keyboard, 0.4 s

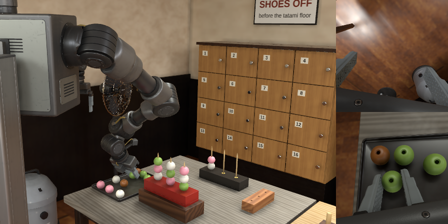R -144 631 1520, 33 80 50, 83 0 -55, 30. L -410 381 1693, 0 100 0, -99 0 15, 110. Camera 658, 0 23 97, 100 -1 0

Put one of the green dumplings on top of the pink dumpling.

R> d28 r54 x8
